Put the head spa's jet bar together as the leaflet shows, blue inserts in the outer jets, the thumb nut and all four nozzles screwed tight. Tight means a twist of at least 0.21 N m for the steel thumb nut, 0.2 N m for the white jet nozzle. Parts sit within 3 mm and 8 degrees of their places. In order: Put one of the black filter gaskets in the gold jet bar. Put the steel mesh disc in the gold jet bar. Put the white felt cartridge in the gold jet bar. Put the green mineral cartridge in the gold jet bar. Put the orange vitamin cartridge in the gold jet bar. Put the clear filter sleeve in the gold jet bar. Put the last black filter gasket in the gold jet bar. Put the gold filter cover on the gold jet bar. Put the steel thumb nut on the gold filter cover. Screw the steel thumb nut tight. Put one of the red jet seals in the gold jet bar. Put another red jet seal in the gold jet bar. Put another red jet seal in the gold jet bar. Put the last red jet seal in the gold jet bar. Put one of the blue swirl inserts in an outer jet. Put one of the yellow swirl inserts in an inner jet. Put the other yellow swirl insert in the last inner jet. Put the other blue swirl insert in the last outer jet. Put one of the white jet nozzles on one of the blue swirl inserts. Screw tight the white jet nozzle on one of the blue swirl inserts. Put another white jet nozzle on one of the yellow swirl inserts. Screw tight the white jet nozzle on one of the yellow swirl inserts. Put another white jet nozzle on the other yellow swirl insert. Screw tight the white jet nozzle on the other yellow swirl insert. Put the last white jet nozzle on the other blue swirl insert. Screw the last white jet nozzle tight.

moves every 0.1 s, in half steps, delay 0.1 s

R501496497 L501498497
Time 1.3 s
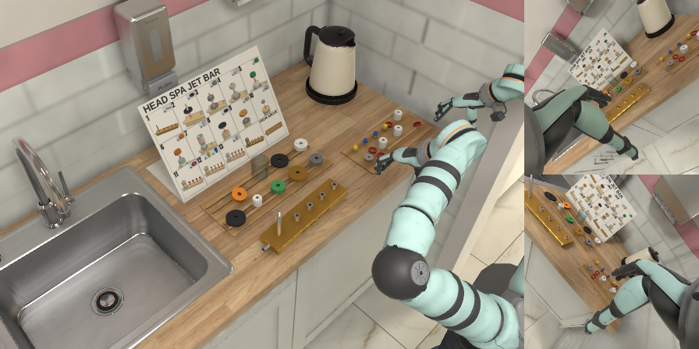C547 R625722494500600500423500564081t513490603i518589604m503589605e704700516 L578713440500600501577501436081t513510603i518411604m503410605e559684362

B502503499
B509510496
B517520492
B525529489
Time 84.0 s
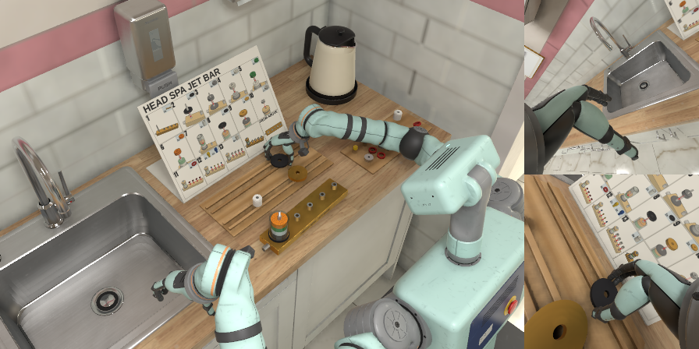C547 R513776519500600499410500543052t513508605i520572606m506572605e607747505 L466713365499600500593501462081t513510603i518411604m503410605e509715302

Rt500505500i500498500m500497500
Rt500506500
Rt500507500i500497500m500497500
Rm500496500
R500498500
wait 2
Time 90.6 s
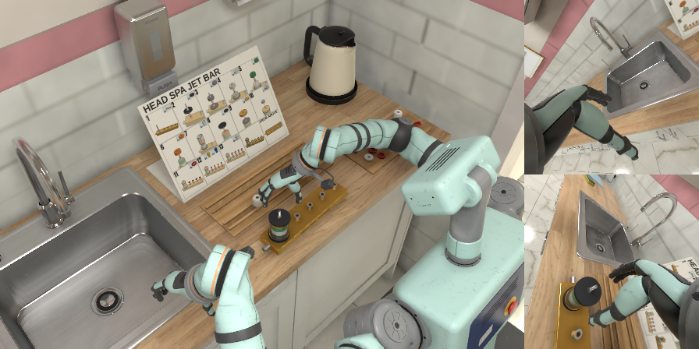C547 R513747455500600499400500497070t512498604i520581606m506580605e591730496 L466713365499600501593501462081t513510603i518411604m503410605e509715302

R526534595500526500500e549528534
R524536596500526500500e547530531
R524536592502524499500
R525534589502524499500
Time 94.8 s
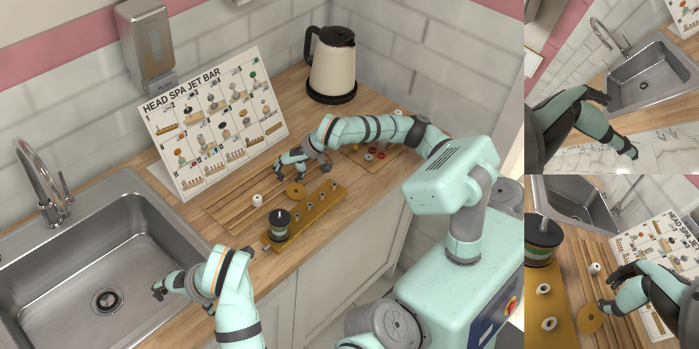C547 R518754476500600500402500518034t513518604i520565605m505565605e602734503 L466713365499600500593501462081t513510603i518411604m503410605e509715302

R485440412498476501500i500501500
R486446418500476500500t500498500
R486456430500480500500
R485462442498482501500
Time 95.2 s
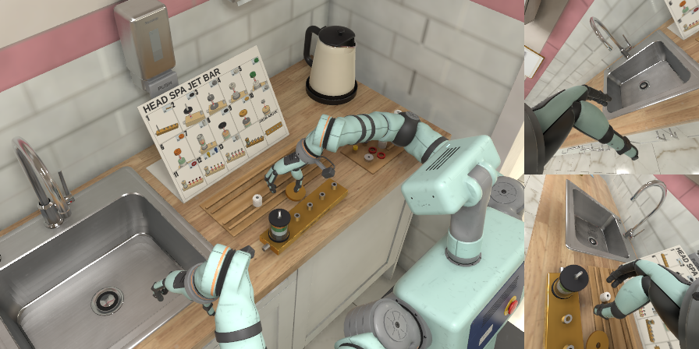C547 R515743460501600500400501502043t513512605i520568606m505568606e594727498 L466713365499600500593501462081t513510603i518411604m503410605e509715302

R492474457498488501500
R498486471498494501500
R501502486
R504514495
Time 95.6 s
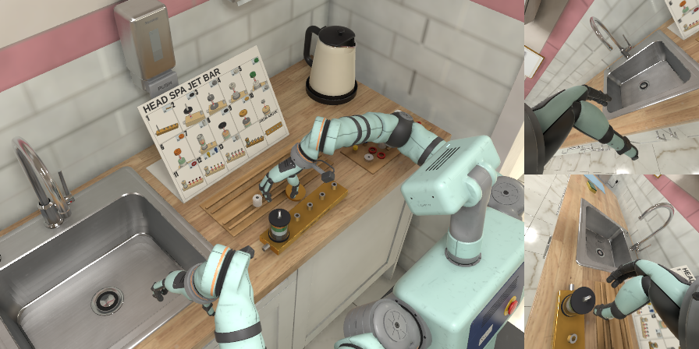C547 R512738449501600499400501492044t513511605i520567605m505568606e589723493 L466713365499600500593501462081t513510603i518411604m503410605e509715302

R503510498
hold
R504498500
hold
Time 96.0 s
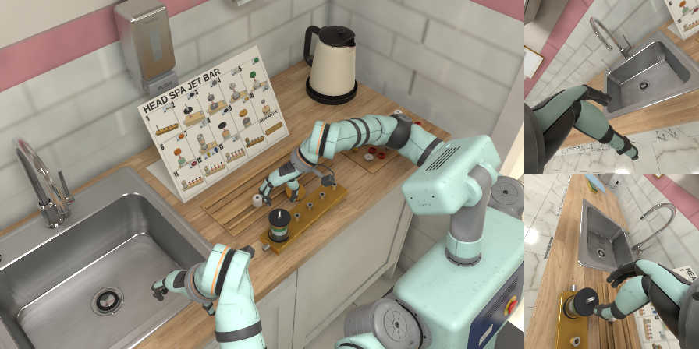C547 R512740449500600499400500492044t513511605i520567605m505568606e588725493 L466713365499600500593501462081t513510603i518411604m503410605e509715302

R504498503501498502500t500497500i500502500m500502500
R506498515504494503500t500495500i500504500m500504500
R511504533505488502500t500498500i500502500m500502500
R520524555507480505500t500494500i500506500m500506500e526550526
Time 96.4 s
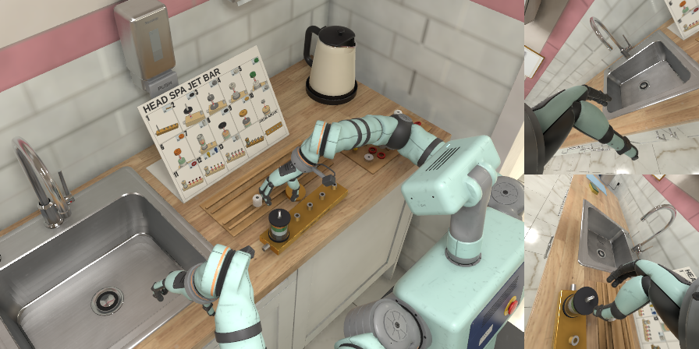C547 R512741451499600501401500489049t513508605i520570606m505570605e590727495 L466713365499600501593501462081t513510603i518411604m503410605e509715302

R526546570510472506500t500489500i500511500m500511500
R528556578513470507500
R528556578513470507500
R528556578513470507500
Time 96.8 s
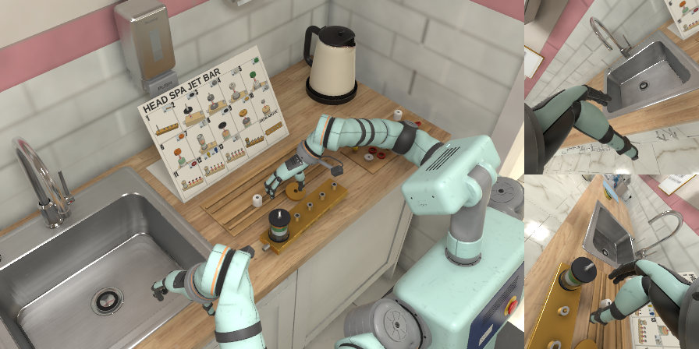C547 R516750465495600507404497471067t513499605i520579606m506579606e598739501 L466713365499600500593501462081t513510603i518411604m503410605e509715302

R528556578513468507500
R525554573512470505500
R521548562512474505500e531548501
R515538542508484502500
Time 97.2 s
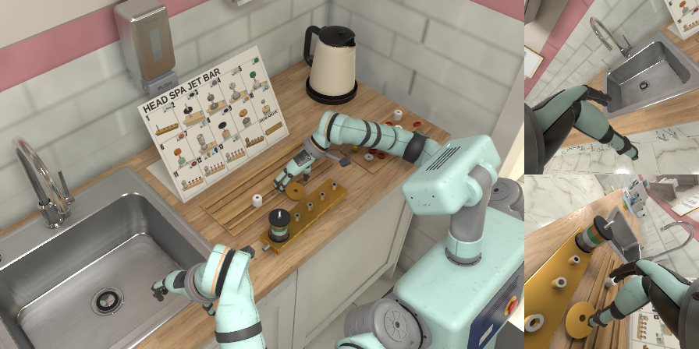C547 R521762482487598514414496449071t513497605i520581606m506581605e609752505 L466713365499600501593501462081t513510603i518411604m503410605e509715302

R508528518
R503514505
R503502501
hold
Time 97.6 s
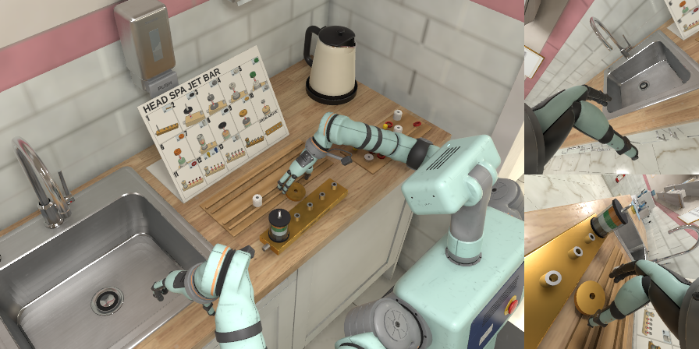C547 R523769488485598516418497443072t513497605i520581606m506581605e612757505 L466713365499600500593501462081t513510603i518411604m503410605e509715302

hold
hold
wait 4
R506514499501500502500
R510532497
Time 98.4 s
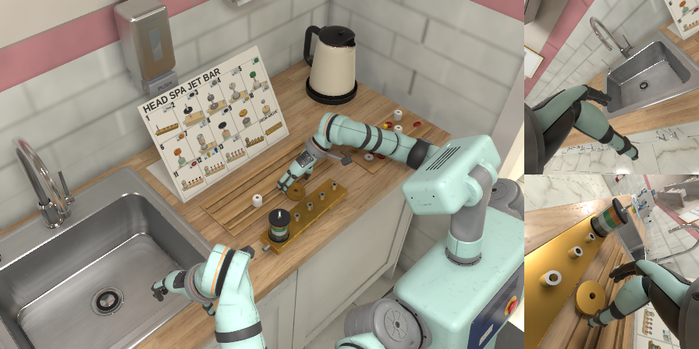C547 R523769488485598516418497443072t513497605i520581606m506581605e612757505 L466713365499600500593501462081t513510603i518411604m503410605e509715302

R510536497
R505530497t500502500i500498500m500498500
R503516498t500507500i500493500m500492500
R504502500501498502500t500511500i500489500m500488500
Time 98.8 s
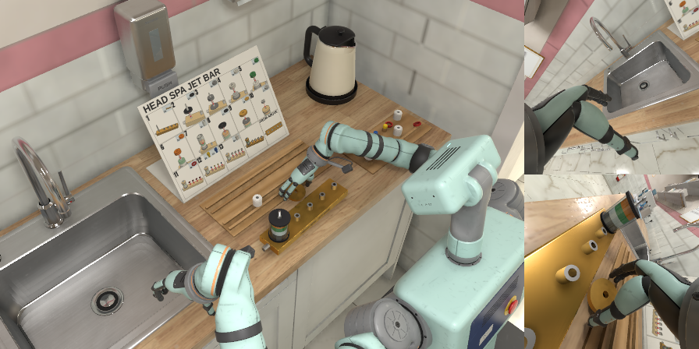C547 R524777488484597517418497443071t513497605i520581606m506581605e615763504 L466713365499600500593501462081t513510603i518411604m503410605e509715302

Rt500510500i500489500m500489500
R504498500500500500500t500508500i500496500m500495500
Rt500498500i500501500m500499500
Rt500503500i500500499m500497499
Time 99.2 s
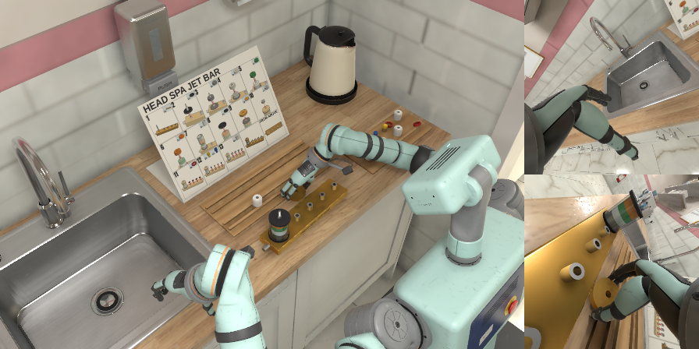C547 R524778488484597517418497442053t513506605i520570606m505571606e615763503 L466713365499600500593501462081t513510603i518411604m503410605e509715302

R503498501t500507500i500497500m500495499
Rt501511500i500495500m500494499
R504494500
R503480498t500511499m500494499
R501464493500502500500t500512499i499495500m500492499
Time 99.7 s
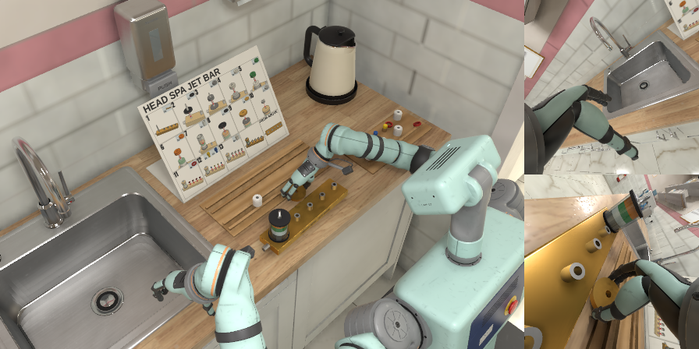C547 R524778488484597517418497442051t513506605i520569605m505571605e615763504 L466713365499600500593501462081t513510603i518411604m503410605e509715302

R494450473496506497500
R487438452493508495500
R478432437490510494500
R474428430490514494500e441448485
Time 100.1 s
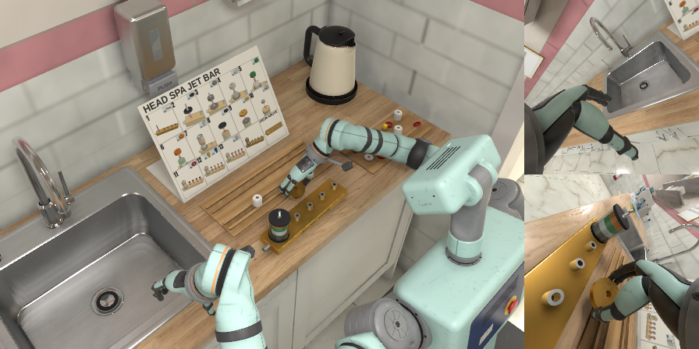C547 R523768482487598515416497446051t513506605i520569606m505571605e611756504 L466713365499600500593501462081t513510603i518411604m503410605e509715302

R475430427490514494500
R478432428489514492500
R479432429489514492500
R481432433490514494500
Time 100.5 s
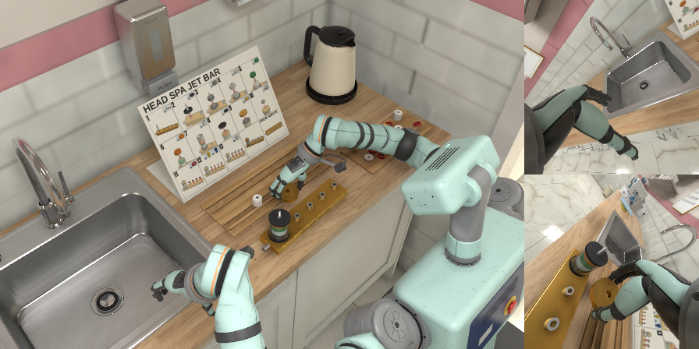C547 R517753466494599508411498455051t513506605i520569606m505571605e598743501 L466713365499600500593501462081t513510603i518411604m503410605e509715302

R483438441490512494500
R485448449491510496500
R489464460494508497500
R494480473
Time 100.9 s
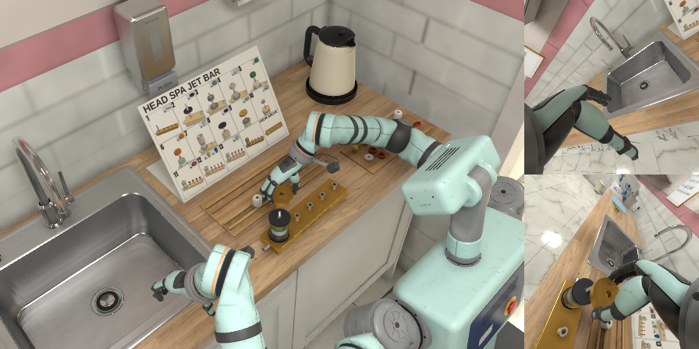C547 R512740452500600501407500464051t513506605i520569606m505571605e589729494 L466713365499600500593501462081t513510603i518411604m503410605e509715302

R498498485498502501500
R502510495
R503508498
hold
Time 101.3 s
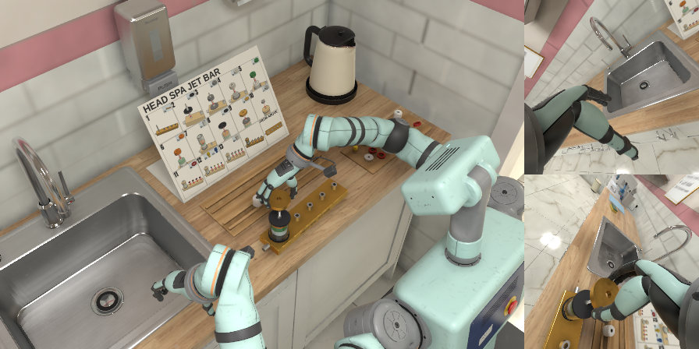C547 R511740448500600500406500467051t513506605i520569606m505571605e587728492 L466713365499600500593501462081t513510603i518411604m503410605e509715302

hold
hold
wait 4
R504514500
R504530500
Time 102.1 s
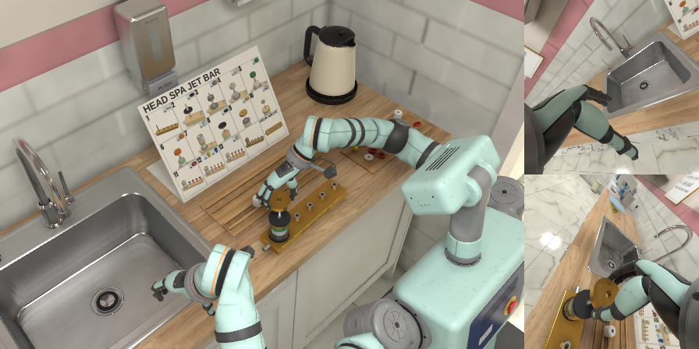C547 R511741448500600499406500466051t513506605i520569606m505571605e588729493 L466713365499600500593501462081t513510603i518411604m503410605e509715302

R507532501
R508526502e504530503
R505522502
R504520500
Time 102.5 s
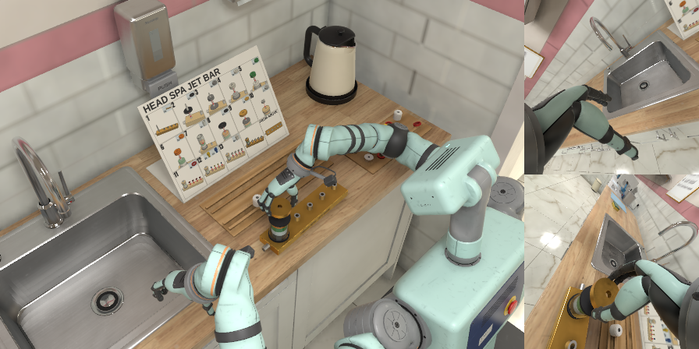C547 R511747448500600499406500466051t513506605i520569606m505571605e588734493 L466713365499600500593501462081t513510603i518411604m503410605e509715302

R505518497
R505516497
R504516500
R503514501
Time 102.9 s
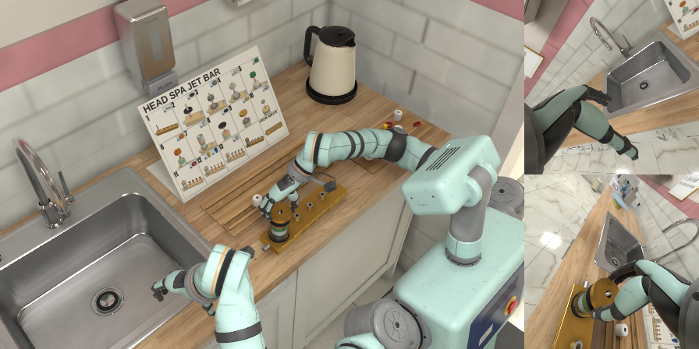C547 R512753448500600500406500466051t513506605i520569606m505570605e589739494 L466713365499600500593501462081t513510603i518411604m503410605e509715302

R503508501
hold
hold
hold
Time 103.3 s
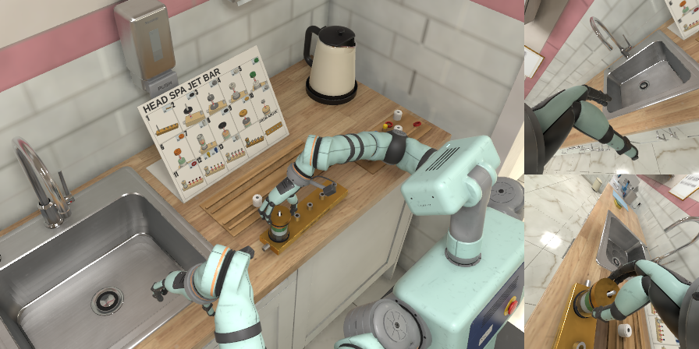C547 R512755448500600499406500466050t513508605i520569606m505571605e589739494 L466713365499600501593501462081t513510603i518411604m503410605e509715302

Rt500508500i500496500m500494500
Rt500503500i500499500m500498500
R503498501t500499500i500501500m500501500
R501500502t500499500i500501500m500501500
Rt500498500i500502500m500502500
Rt500498500i500503500m500502500
R503496501t500494500i499507500m500505500
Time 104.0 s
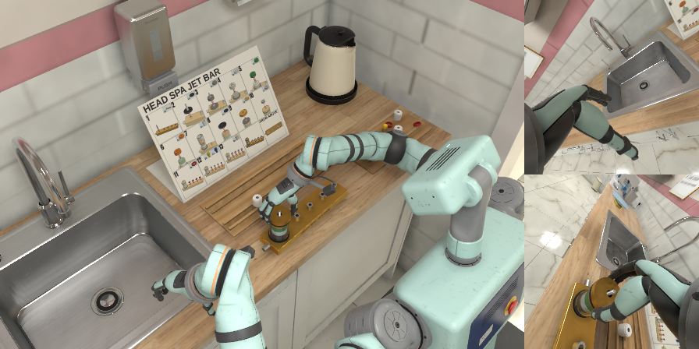C547 R511755448500600499406500466054t513505605i520571606m505573606e589740494 L466713365499600500593501462081t513510603i518411604m503410605e509715302

Rt500492500i500509500m500507500
Rt500494500
hold
R504492500
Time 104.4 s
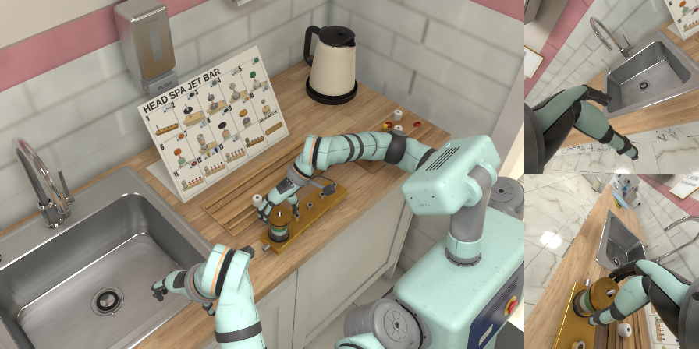C547 R511755448500600499406500466069t513498605i520580606m505580606e589740494 L466713365499600500593501462081t513510603i518411604m503410605e509715302

R504468500
R507448505t500502500i500499500m500498500
R527456524500504500500i500501500m500499500
R551474545500510500500t500506501i500498500m500497500
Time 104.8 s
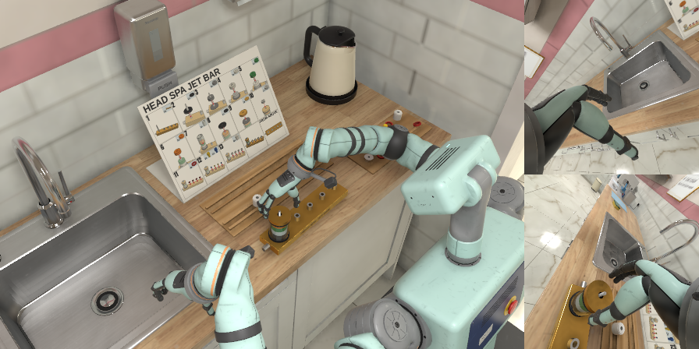C547 R513748449500600500406500467068t513499605i520580606m505579606e589735494 L466713365499600500593501462081t513510603i518411604m503410605e509715302

R566498564500514500500t500503500i500497500m500496500e561512548
R573516573500516500500t499506500i500492500m500493500e573526548
R574520575499516498500t499509499i500490499m500490499
R571520573499514498500t500509500i500490500m500495500
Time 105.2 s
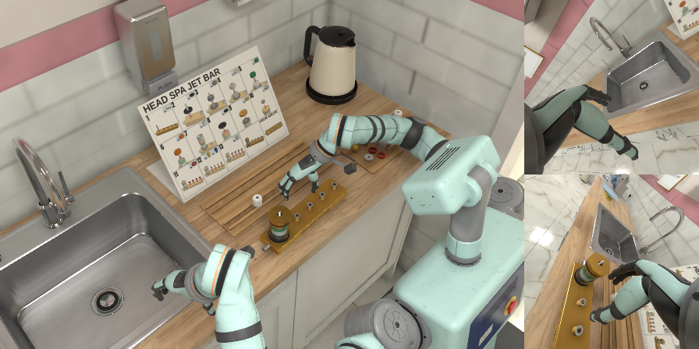C547 R528749466499600499402499479054t513506605i520573606m505572605e607737506 L466713366499600500593501462081t513510603i518411604m503410605e509715302

R571524573499514498500t500503500i500496500m500495500
R574526575501516497500t500503500i500497500m500497500
R574524578501516497500t500502500e590524521
R573522576499516498500t500500499
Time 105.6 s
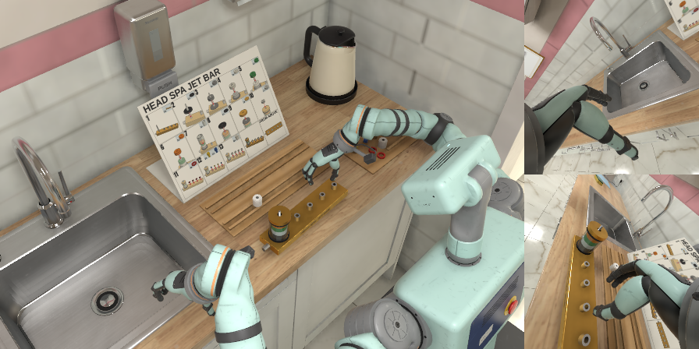C547 R542754480500600499401500489044t513511605i520568605m505568605e623740512 L466713365499600501593501462081t513510603i518411604m503410605e509715302

R573524573500516500500t500502500i500499500m500498500
R575526572502516499500t500501500m500499500
R576526574501516497500t500501500
R576522574501516497500m500501500e588512489
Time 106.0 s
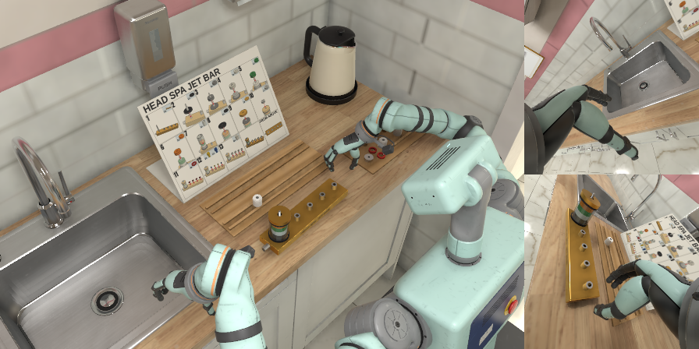C547 R560761499499600499400499503041t513512605i520566605m505566605e650745513 L466713365499600501593501462081t513510603i518411604m503410605e509715302

R573520573500514500500
R570522575500514500500
R567526570501516497500
R561526560501516497500
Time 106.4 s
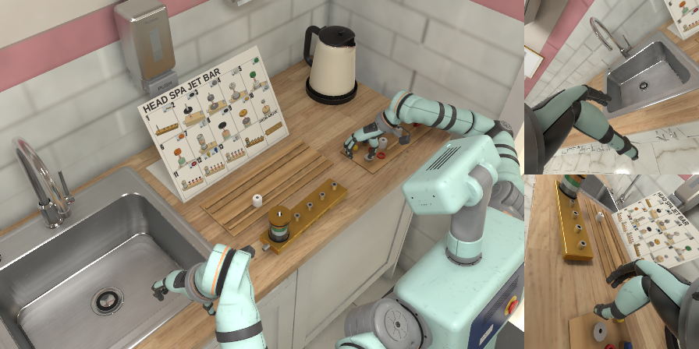C547 R573766513499600499401499512042t513512604i520566605m505567605e664746510 L466713365499600501593501462081t513510603i518411604m503410605e509715302

R543524540
R523520521
R509512508
hold
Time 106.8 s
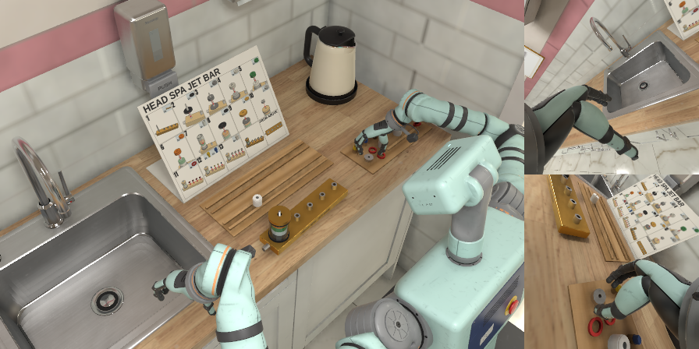C547 R581771521500600499402500518042t513512604i520566605m505567605e673747506 L466713365499600500593501462081t513510603i518411604m503410605e509715302

hold
hold
hold
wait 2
R499498498
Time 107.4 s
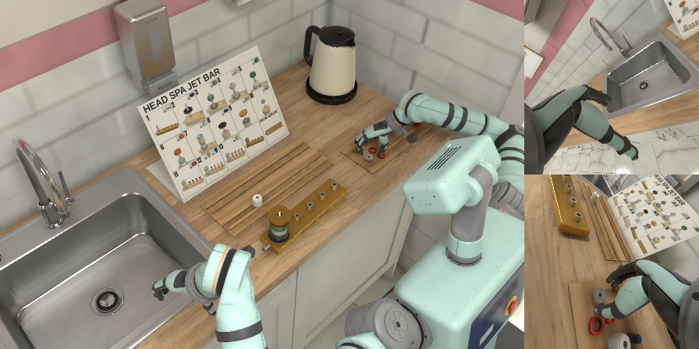C547 R581771521500600499402500518042t513512604i520566605m505567605e673747506 L466713365499600500593501462081t513510603i518411604m503410605e509715302

hold
R501496497
hold
hold
hold
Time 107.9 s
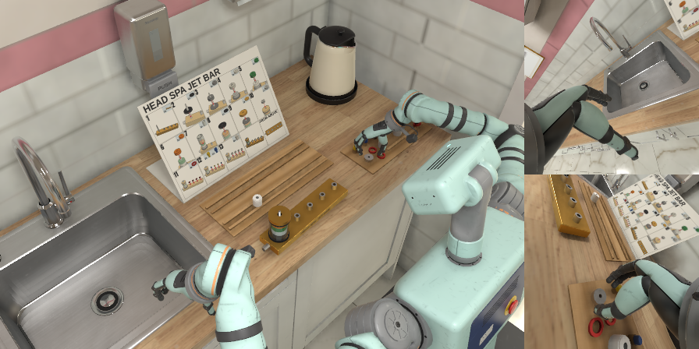C547 R581771521500600499402500518042t513512604i520566605m505567605e673747507 L466713365499600500593501462081t513510603i518411604m503410605e509715302

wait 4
R502510499e495520498
R500524500e496526497
R502528499
R501522497t500503500i500497500m500497500
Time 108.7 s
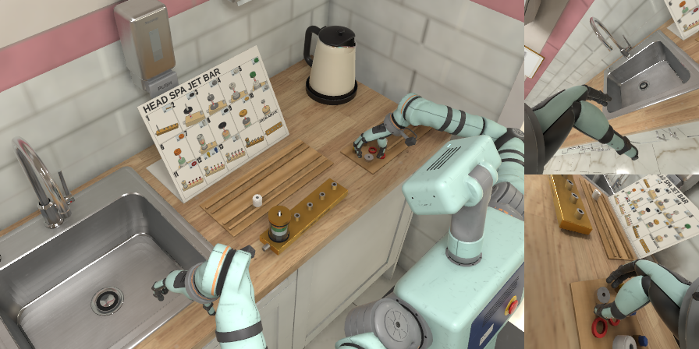C547 R581775521500600499402500518042t513512604i520566605m505567605e673750506 L466713365499600500593501462081t513510603i518411604m503410605e509715302

R501510497t500508500i500492500m500492500
Rt500512500i500488500m500488500
Rt500502500i500499500m500499500
R503498498t500506499i500497499m500497499
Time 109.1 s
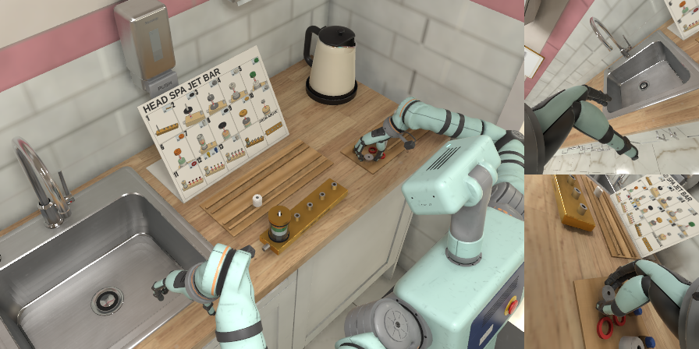C547 R581777521500600499402500518025t513520605i520558606m505558605e673752506 L466713365499600500593501462081t513510603i518411604m503410605e509715302

Rt501511497i499495498m500495498
Rt501514496i499492498m500492498
Rt501512497
hold
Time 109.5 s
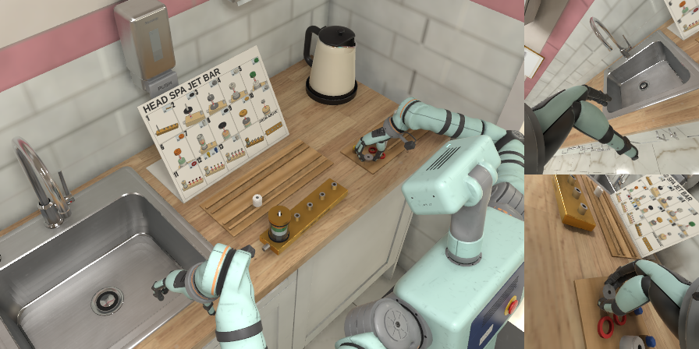C547 R581778521500600499402500518021t513524604i520557605m505557605e673751506 L466713365499600500593501462081t513510603i518411604m503410605e509715302

R502494499t501512497i499493499
R502480499t500508498i499495499m500496499
R497466495
R480462477500494500500
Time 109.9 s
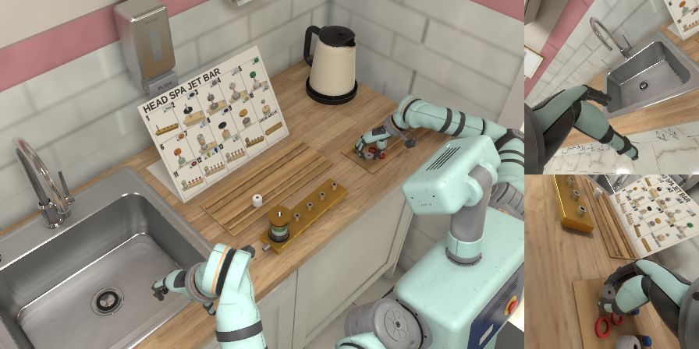C547 R581775521500600499402500518021t513523604i520557605m505557605e673750506 L466713365499600500593501462081t513510603i518411604m503410605e509715302

R462462457500486500500t501509498
R446464441500482500500
R434466432500480500500t501510498
R430464429499478503500t501511497m500495498e412504520
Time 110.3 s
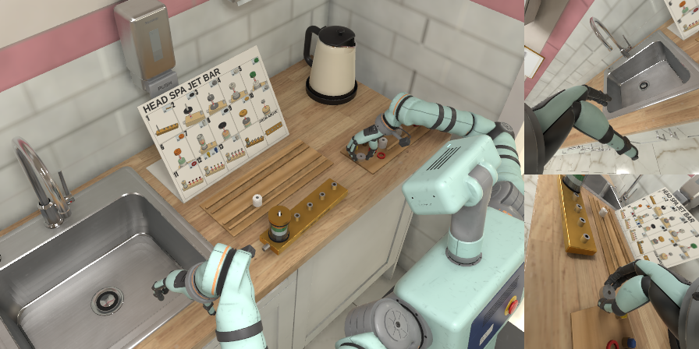C547 R571767511501600499400501507021t513523604i520557605m506557605e665747510 L466713365499600500593501462081t513510603i518411604m503410605e509715302

R433464430499478503500t501512497i500494499e409502514
R436466431500478500500t501513496m499494498e412496511
R438468431500478500500t502514496i499493498
R440468430499478503500
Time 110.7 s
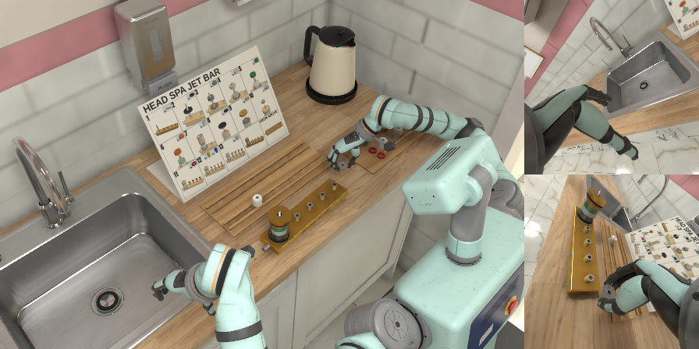C547 R555761495501600500400501490020t513524604i520557605m505557605e645746513 L466713365499600500593501462081t513510603i518411604m503410605e509715302

R438468431499478503500t502514496i499491498m500492498
R438464434498478501500
R436462435498480501500e407484481
R435462433499480503500
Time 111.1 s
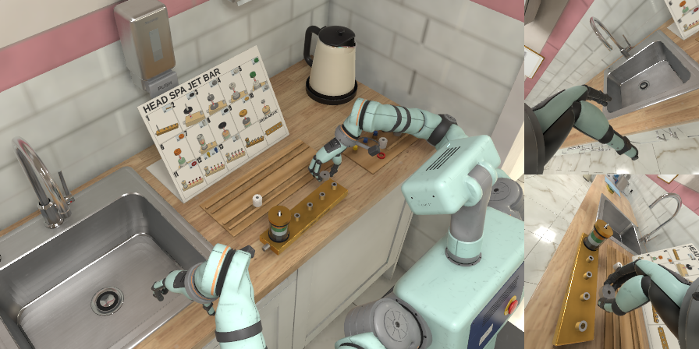C547 R541753480501600499404501473020t513524604i521556605m505556605e626742512 L466713365499600500593501462081t513510603i518411604m503410605e509715302

R433464430499478503500
R436466428499478503500
R439468429501480502500
R441470432501480502500
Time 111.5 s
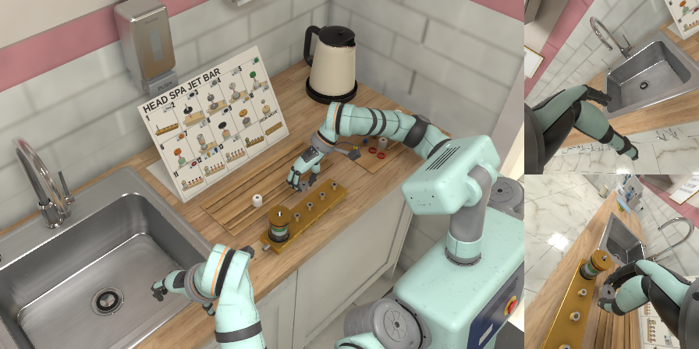C547 R526746464501600499409501458020t513523604i521556605m505556605e605737506 L466713365499600500593501462081t513510603i518411604m503410605e509715302

R444474437499480503500e429490448
R455480449497482504500
R468486463499486503500
R479492475499492503500
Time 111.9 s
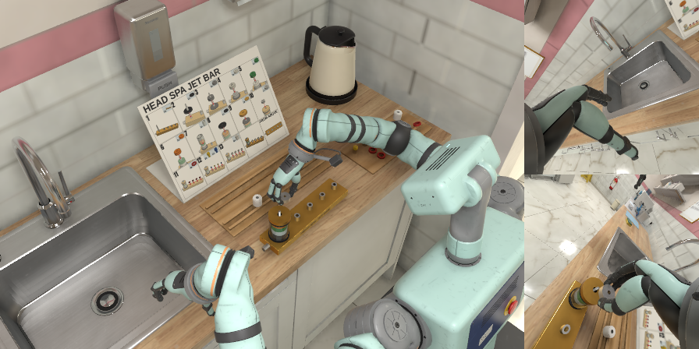C547 R513742451501600500417501444020t513523604i521556605m505556605e588732493 L466713365499600500593501462081t513510603i518411604m503410605e509715302

R488498484
R496506493
R501514497
hold
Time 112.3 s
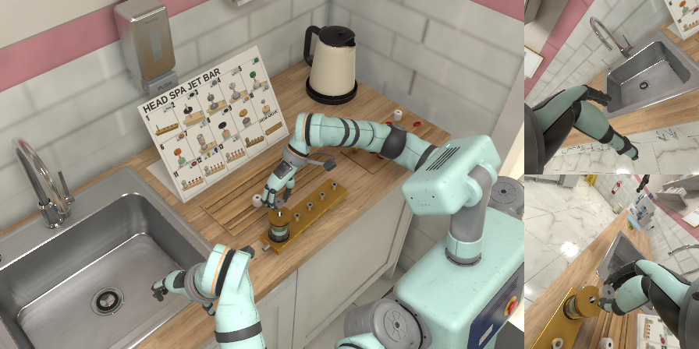C547 R511743448501600499418500443020t513523604i521556605m505556605e586732491 L466713365499600500593501462081t513510603i518411604m503410605e509715302

R503500501
hold
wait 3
R504498500
R505498502
